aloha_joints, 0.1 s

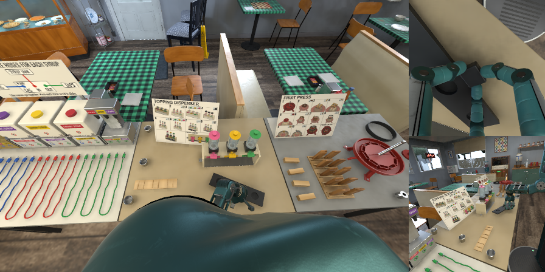R joints 51 -6 87 -37 -62 -112, 217 -265 25, 0 0 -100, 30 95 0, 29, tips 0 -27 152, 13 8 148, -23 13 152. Torso joints 839. Base. Head -25 55. Camera 95 -31 923, 52 -24 -82, -42 -91 0
[0.895, -0.102, 1.523, -0.649, -1.083, -1.953, 0.20, 0.000, -0.027, 0.152, 0.013, 0.008, 0.148, -0.023, 0.013, 0.152, 0.839, 0.000, 0.000, 0.000, -0.438, 0.959]

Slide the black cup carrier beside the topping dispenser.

[0.899, -0.100, 1.520, -0.619, -1.024, -2.044, 0.09, -0.001, -0.009, 0.144, 0.008, 0.009, 0.147, -0.005, -0.005, 0.141, 0.839, 0.000, 0.000, 0.000, -0.438, 0.959]
